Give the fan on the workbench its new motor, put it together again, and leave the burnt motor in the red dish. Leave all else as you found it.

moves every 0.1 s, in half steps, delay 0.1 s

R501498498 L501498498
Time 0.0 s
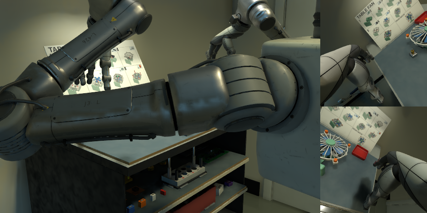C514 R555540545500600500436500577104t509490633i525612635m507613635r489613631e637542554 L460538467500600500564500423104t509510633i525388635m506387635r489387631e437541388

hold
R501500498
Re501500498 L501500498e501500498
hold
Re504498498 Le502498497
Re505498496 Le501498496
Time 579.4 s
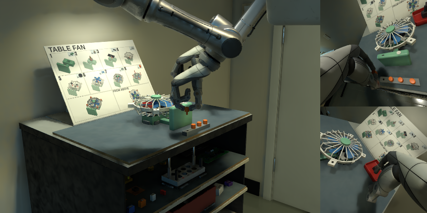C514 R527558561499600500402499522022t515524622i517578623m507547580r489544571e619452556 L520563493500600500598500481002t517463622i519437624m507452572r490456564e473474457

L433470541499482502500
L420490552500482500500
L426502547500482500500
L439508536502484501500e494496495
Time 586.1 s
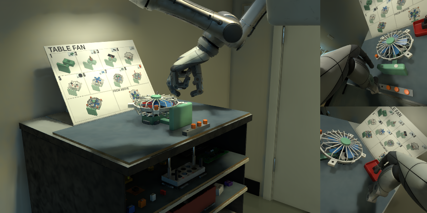C514 R527558561499600500402499522022t515524622i517578623m507547580r489544571e619452556 L523556499500600501599500483016t516472622i518426624m507453580r489457571e475470460

L519570489498510499500
L505558494
L500532497501502498500
hold
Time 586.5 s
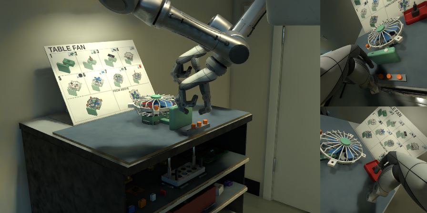C514 R526558561499600500402499522022t515524622i517578623m507547580r489544571e619452556 L527570497500600499597500477016t516472622i518426624m507453580r489457571e480479461

hold
hold
L498520499t500499500i500502500
L497540498i500502499e507536491
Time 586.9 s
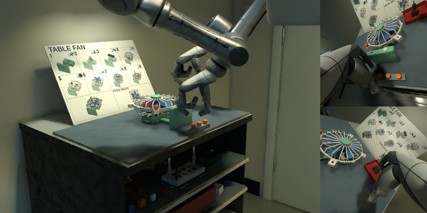C514 R527558561499600500402499522022t515524622i517578623m507547580r489544571e619452556 L527570497501600500597499477016t516472622i518426624m507453580r489457571e480480461

L497544498502500501500t500495499i501505498m500500498r500499498e505552481
L498536499t500500501i500501500m500500501r501500500e505544484
L500522497t500497500i500503500m499500500
Lt500501500i500498501m500500501r500500501
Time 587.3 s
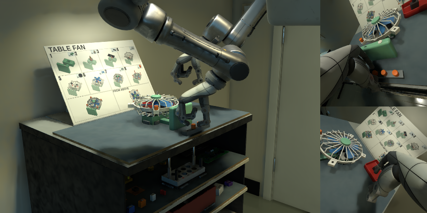C514 R527558561499600500402499522022t515524622i517578623m507547580r489544571e619452556 L526580497500600500597500477012t516469622i518430623m507453580r489457571e481489458

hold
Lt500501500
Lt500499500i500501500
Lt501496500i500504500
hold
L501498498500498500500t500496500i500504500
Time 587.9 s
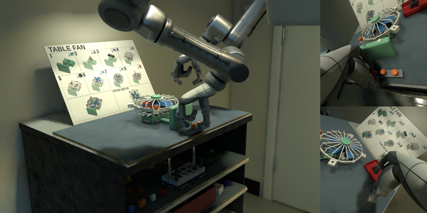C514 R527558561499600500402499522022t515524622i517578623m507547580r489544571e619452556 L526580497500600500597500477010t517468622i518430623m507453580r489456571e481489457

Lt501496500i501504500
Lt501496500i501505500
L500498497t501496500i501505500
Lt500501500i499500500
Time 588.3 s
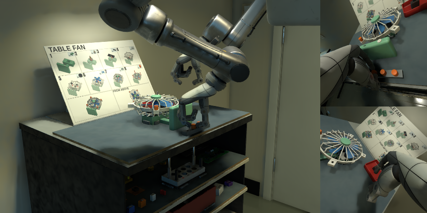C514 R527558561499600500402499522022t515524622i517578623m507547580r489544571e619452556 L526580497500600500597500477003t517463622i519435624m507453580r489456571e482489458

Lt500498499i500502498m500500499r500500499
Lt500497499i500503498m500500497r500500497
Lt500496499m500500496
Lt500497499r500500497
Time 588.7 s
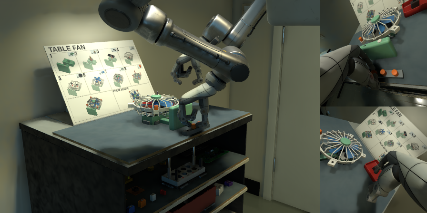C514 R527558561499600500402499522022t515524622i517578623m507547580r489544571e619452556 L526580497500600500597500477002t517463622i519436623m507453579r489456570e482489457

Lm500500497r500500497
Lm500500497r500500497
L500498497500502500500m500500497r500499497
hold
